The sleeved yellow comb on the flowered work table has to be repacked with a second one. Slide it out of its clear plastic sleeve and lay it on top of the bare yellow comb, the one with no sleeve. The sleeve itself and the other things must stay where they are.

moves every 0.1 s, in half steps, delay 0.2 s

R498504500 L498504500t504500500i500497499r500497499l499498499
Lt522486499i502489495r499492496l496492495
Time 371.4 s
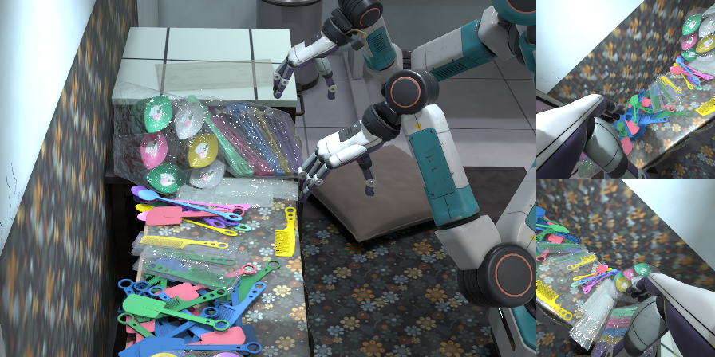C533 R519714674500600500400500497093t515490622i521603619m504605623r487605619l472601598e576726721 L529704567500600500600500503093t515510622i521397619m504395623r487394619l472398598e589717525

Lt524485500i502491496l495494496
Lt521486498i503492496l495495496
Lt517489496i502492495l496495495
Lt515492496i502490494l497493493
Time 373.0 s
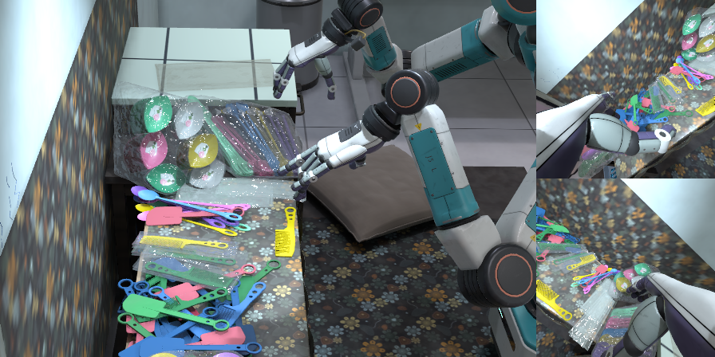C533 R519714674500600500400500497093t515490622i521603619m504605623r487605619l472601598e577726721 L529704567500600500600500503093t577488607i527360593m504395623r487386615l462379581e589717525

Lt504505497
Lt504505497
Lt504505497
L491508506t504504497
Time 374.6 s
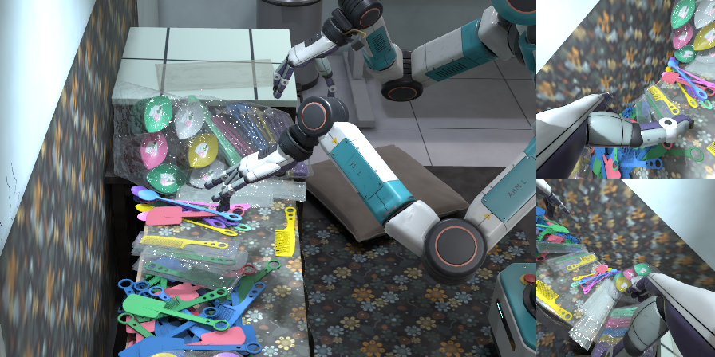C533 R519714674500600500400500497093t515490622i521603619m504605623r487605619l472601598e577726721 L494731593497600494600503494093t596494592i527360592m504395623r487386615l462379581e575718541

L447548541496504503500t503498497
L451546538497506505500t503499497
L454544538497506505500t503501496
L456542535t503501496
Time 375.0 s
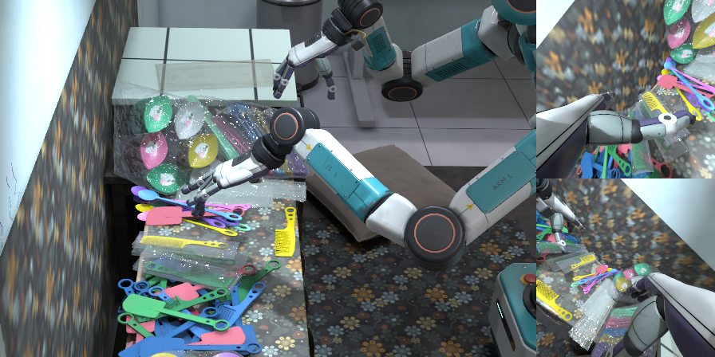C533 R519714674500600500400500497093t515490622i521603619m504605623r487605619l472601598e577726721 L483741602495599491599504491093t600493588i527360592m504395623r487386615l462379581e569719552

L460540533498504502500t503501496
L463538528496506503500t503500496
L467536527497506505500t503499496
L468534525497504505500t503498497
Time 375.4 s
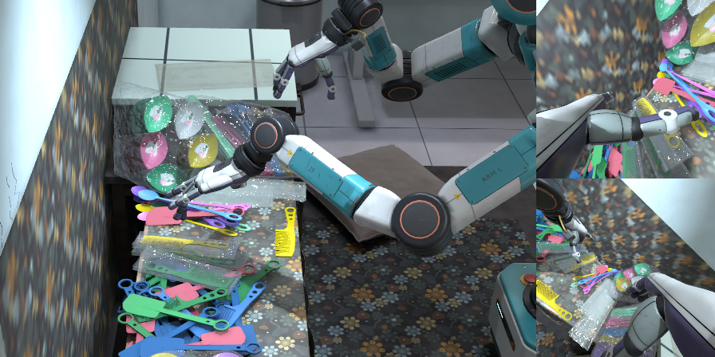C533 R519714674500600500400500497093t515490622i521603619m504605623r487605619l472601598e577726721 L473749610493599489599505487093t603494583i527360592m504395623r487386615l462379581e565719561

L472532522496504503500t503498497
L473530520498504502500t502498497
L477528517498504502500t503497495
L479526516498504502500t503498495
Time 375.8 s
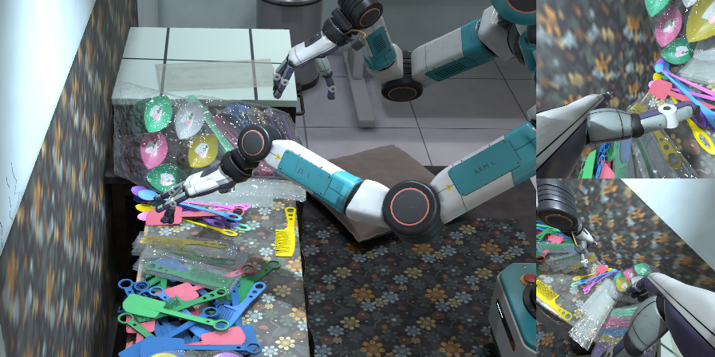C533 R519714674500600500400500497093t515490622i521603619m504605623r487605619l472601598e577726721 L467756615491599487598507483093t607492579i527360592m504395623r487386615l462379581e563718569

L482524514498504502500t503499496
L484522511498502500500t502499496
L485520509496502501500t502497496
L488516511t502496495
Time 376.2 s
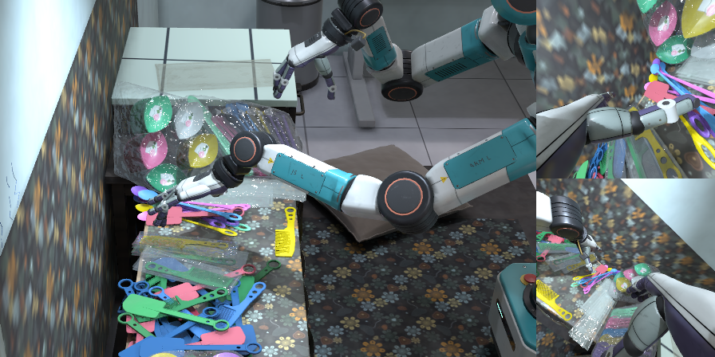C533 R519714674500600500400500497093t515490622i521603619m504605623r487605619l472601598e577726721 L463761618489598486598508480093t611490573i527360592m504395623r487386615l462379581e561717575

Lt502498496
L496506501t502499496
Lt502500496
Lt502499496
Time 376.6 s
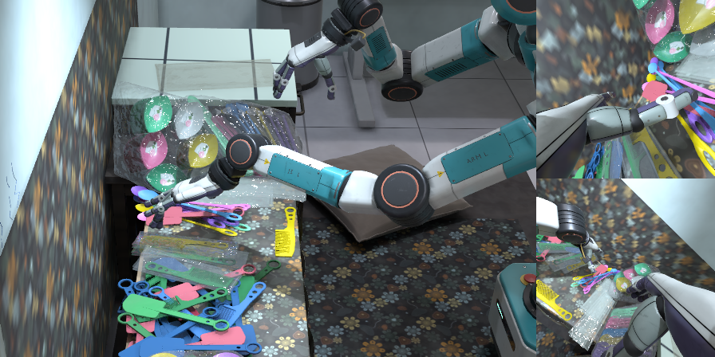C533 R519714674500600500400500497093t515490622i521603619m504605623r487605619l472601598e577726721 L461763619489598484598508479093t613486568i527360592m504395623r487386615l462379581e560716579

Lt502497496
Lt501496497
L497504505t501496497
L495506507t500495497
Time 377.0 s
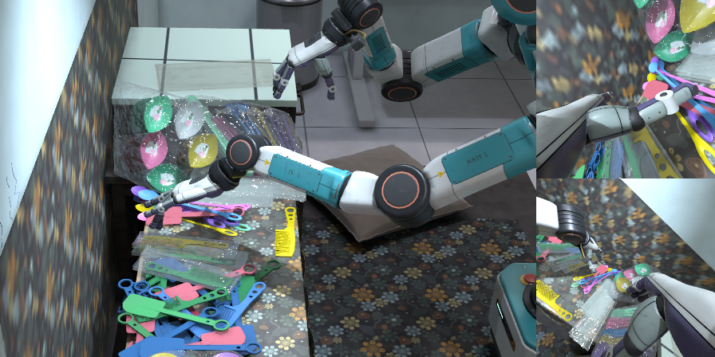C533 R519714673500600500400500497093t515490622i521603619m504605623r487605619l472601598e576726721 L461763619489598485598508480092t615484563i527360592m504395623r487386615l462379581e560716579

Lt500494498
Lt498491499
Lt497488500
Lt496488500
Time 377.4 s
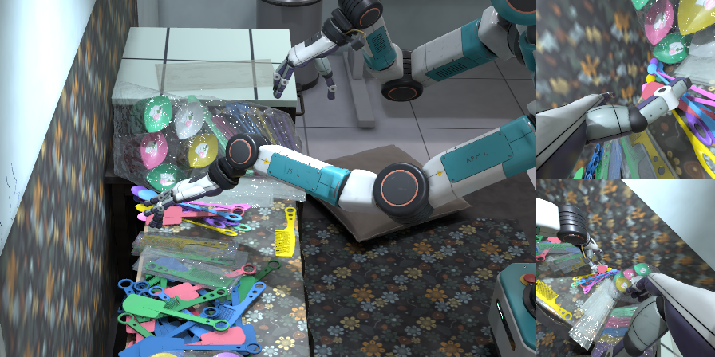C533 R519714674500600500400500497093t515490622i521603619m504605623r487605619l472601598e577726721 L461763620489598485598508479085t616477560i527360592m504395623r487386615l462379581e560716580

L500516498t497491499
L503538495t498494497
L504550497t499496497
L502540500t500497496
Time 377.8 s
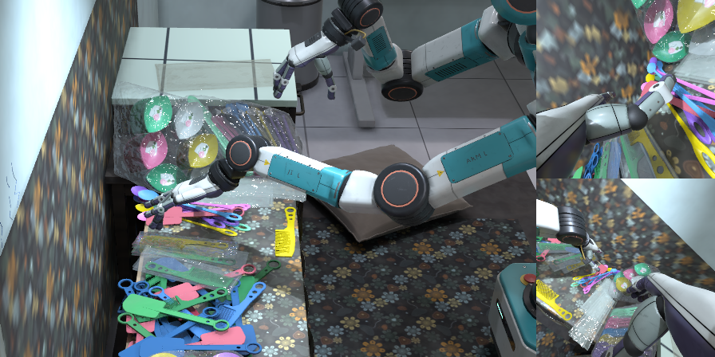C533 R519714674500600500400500497093t515490622i521603619m504605623r487605619l472601598e577726721 L461764620489598485598508479072t612465560i527360592m504395623r487386615l462379581e560716580

L498524500t501498496
L498518500t501498495
Lt501498496
L502510500t501498496
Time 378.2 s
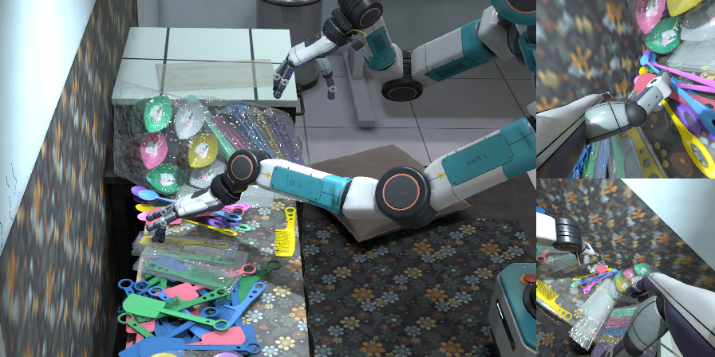C533 R519714674500600500400500497093t515490622i521603619m504605623r487605619l472601598e577726721 L462772619489598485598508480068t612460555i527360592m504395623r487386615l462379581e561718581

L506510499e504506477
L512508498t500499498e507510472
L515508495m500503501e513514471
L518506496m501504501e513514473
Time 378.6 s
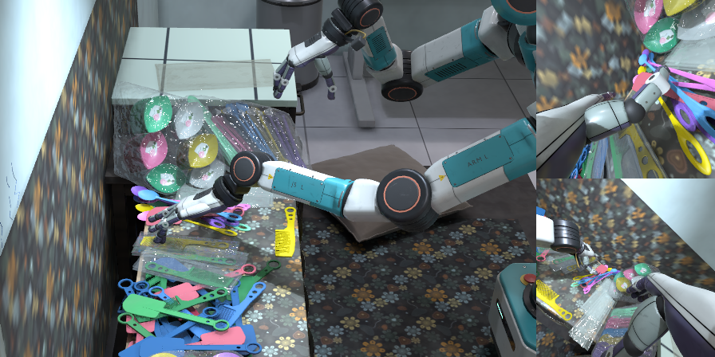C533 R519714674500600500400500497093t515490622i521603619m504605623r487605619l472601598e576726721 L463773619488598484597509479067t613458550i527360592m504393622r487386615l462379581e562719580

L514506497m501506502e512510477
L506504499m501504501
L498498500
L488490502m500501500
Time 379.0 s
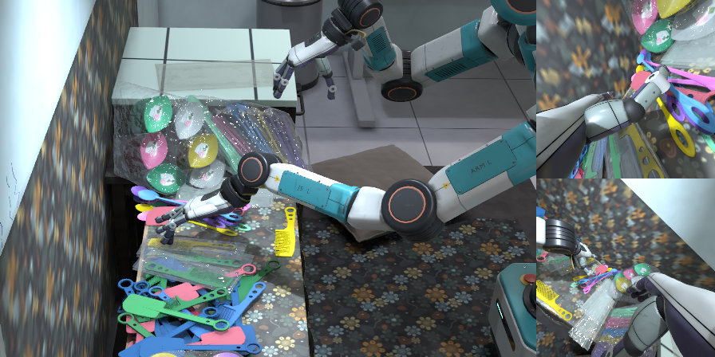C533 R519714674500600500400500497093t515490622i521603619m504605623r487605619l472601598e576726721 L467772619488598485597509479065t613458550i527360592m504395623r487386615l462379581e564722576

L476486513t501500500m499499500
L459490529
L450500536t501501500
L454506536
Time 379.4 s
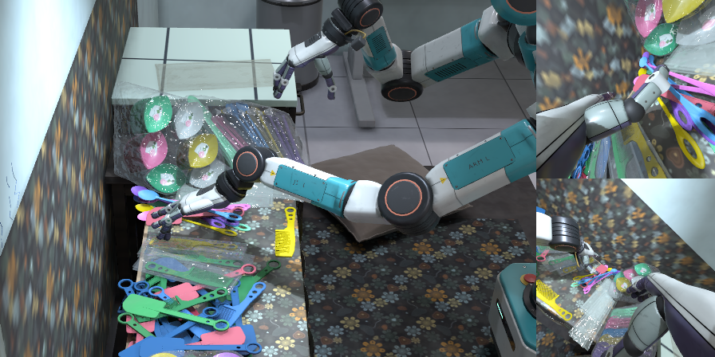C533 R519714674500600500400500497093t515490622i521603619m504605623r487605619l472601598e576726721 L463770621489598485598508479065t613458549i527360592m504396623r487386615l462379581e562720578

L469506529500502502500
R498502498 L482504512
L490508500
L492506500
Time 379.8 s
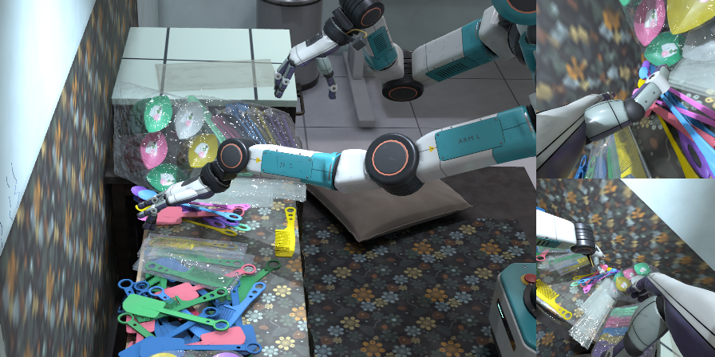C533 R519714674500600500400500497093t515490622i521603619m504605623r487605619l472601598e577726721 L456770627488598485597508479066t614459549i527360592m504395623r487386615l462379581e557710594

hold
R498504500 Lt499500500
hold
Lt499499500
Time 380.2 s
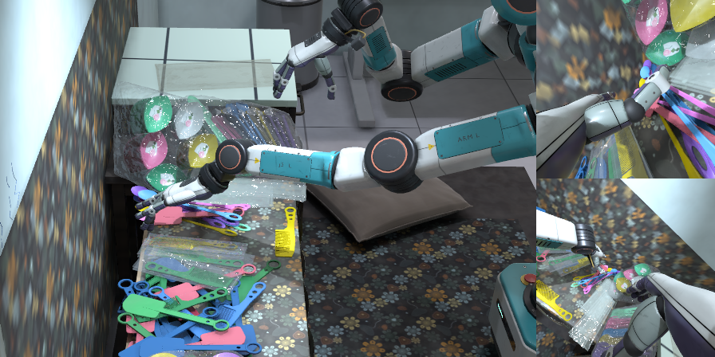C533 R519714673500600500400500497093t515490622i521603619m504605623r487605619l472601598e576726721 L455770627488598485597509479066t614459549i527360592m504395623r487386615l462379581e557709595

L496506501
hold
hold
L494506501t500500501
hold
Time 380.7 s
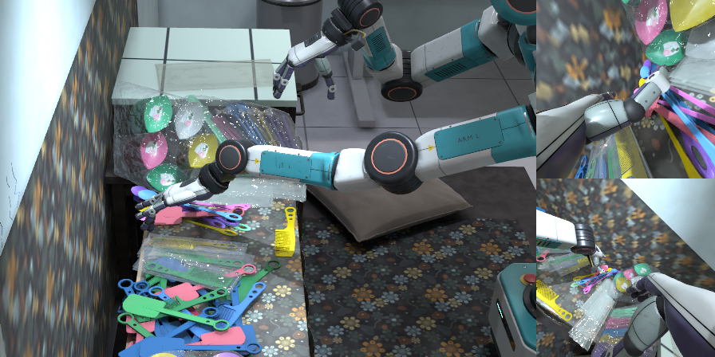C533 R519714674500600500400500497093t515490622i521603619m504605623r487605619l472601598e576726721 L456770627488598485597509479065t613458549i527360592m504395623r487386615l462379581e557709595

Lt501501500
L496508503507498495500t501501499e495494487
L497510505516496491500e493488487
L495512503516498491500e495486495
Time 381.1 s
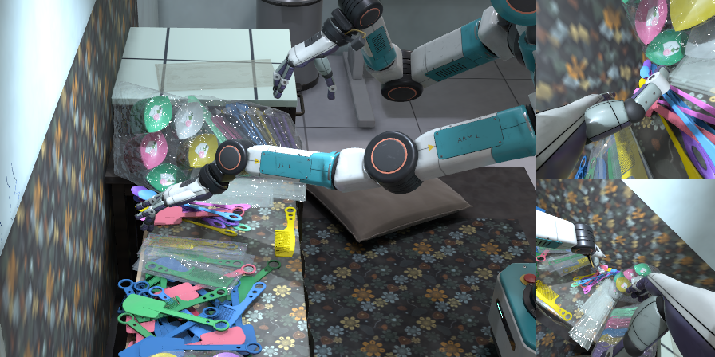C533 R519714674500600500400500497093t515490622i521603619m504605623r487605619l472601598e576726721 L456770627489598486597508479066t613458550i527360592m504395623r487386615l462379581e557709595

L495514505515498493500t500500499e495486503
L495516503509498494500e497492505
L492516502t500499500e498496502
L492518502500500500500e498498502
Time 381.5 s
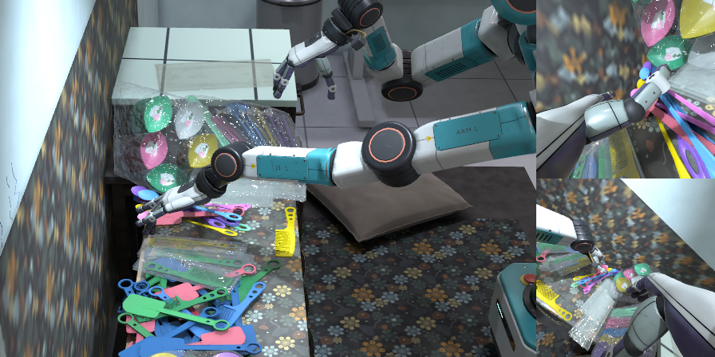C533 R519714674500600500400500497093t515490622i521603619m504605623r487605619l472601598e577726721 L456772628495600497598505482066t614459549i527360592m504395623r487386615l462379581e556705596

L492514502
Lm500500499
L492510502
hold
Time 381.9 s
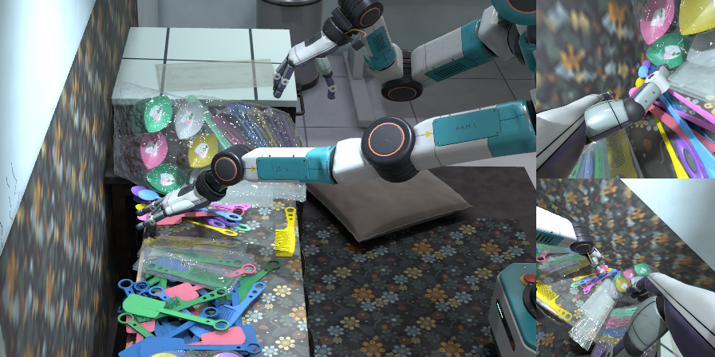C533 R519714674500600500400500497093t515490622i521603619m504605623r487605619l472601598e576726721 L456774628495600497598505482066t614458549i527360592m504395623r487386615l462379581e555704598

hold
hold
Lm500500501
hold
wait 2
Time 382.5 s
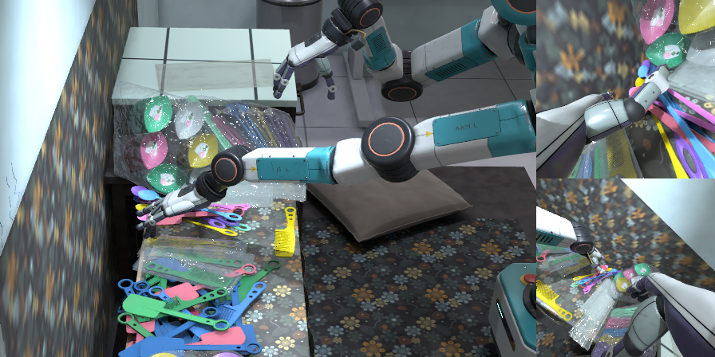C533 R519714674500600500400500497093t515490622i521603619m504605623r487605619l472601598e576726721 L456774628495600497598505482065t614458549i527360592m504395622r487386615l462379581e555704598

hold
hold
hold
hold
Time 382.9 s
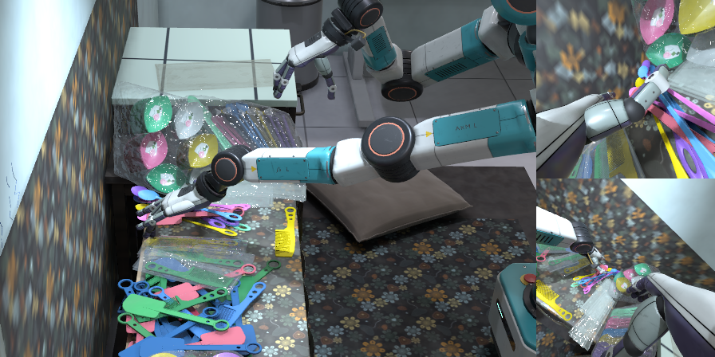C533 R519714674500600500400500497093t515490622i521603619m504605623r487605619l472601598e576726721 L456774628495600497598505482066t614458549i527360592m504394623r487386615l462379581e555704598

hold
hold
Lm500501500
hold
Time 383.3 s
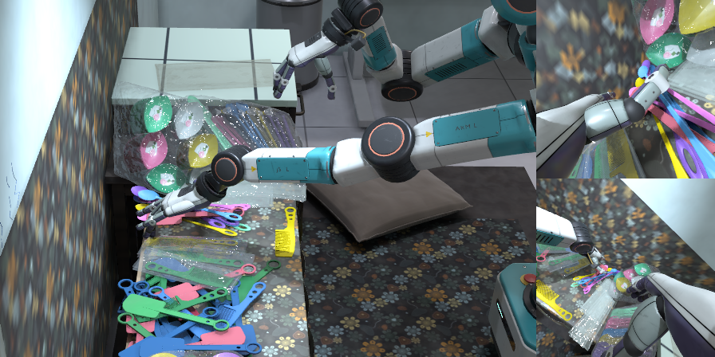C533 R519714674500600500400500497093t515490622i521603619m504605623r487605619l472601598e576726721 L456774628495600497598505482066t614458549i527360592m504394623r487386615l462379581e555704598

hold
hold
hold
hold
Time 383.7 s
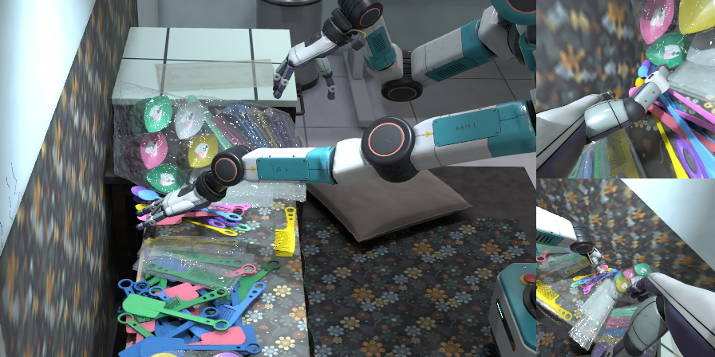C533 R519714674500600500400500497093t515490622i521603619m504605623r487605619l472601598e576726721 L456774628495600497598505482066t614458549i527360592m504394623r487386615l462379581e555704598

hold
hold
hold
hold
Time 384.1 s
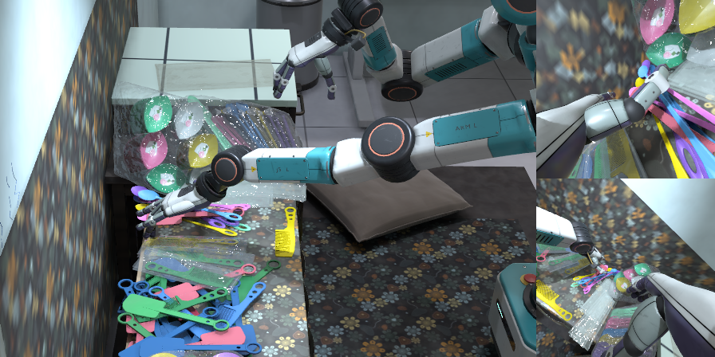C533 R519714674500600500400500497093t515490622i521603619m504605623r487605619l472601598e576726721 L456774628495600497598505482066t614458549i527360592m504394623r487386615l462379581e555704598

hold
hold
hold
hold
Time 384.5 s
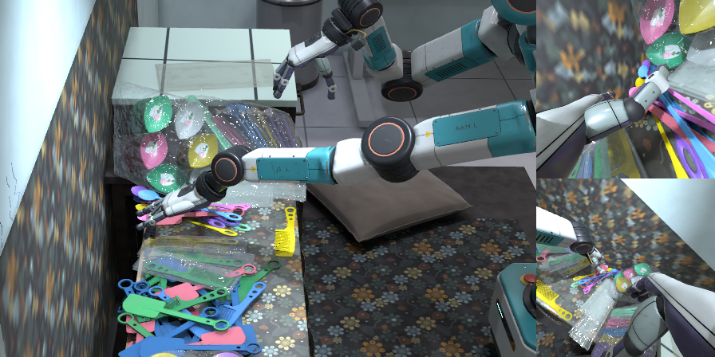C533 R519714674500600500400500497093t515490622i521603619m504605623r487605619l472601598e576726721 L456774628495600497598505482066t614458549i527360592m504394623r487386615l462379581e555704598

hold
hold
hold
hold
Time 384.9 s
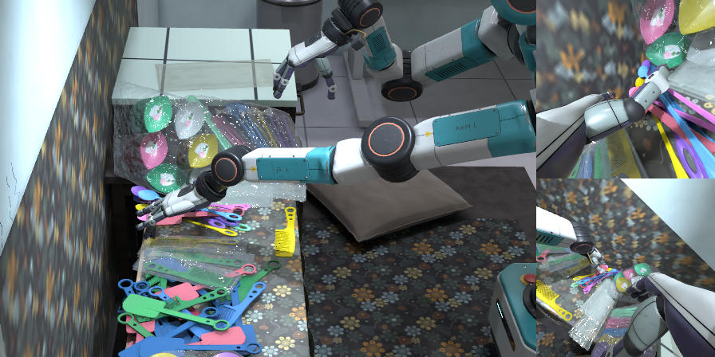C533 R519714674500600500400500497093t515490622i521603619m504605623r487605619l472601598e576726721 L456774628495600497598505482066t614458549i527360592m504394623r487386615l462379581e555704598

hold
hold
hold
hold
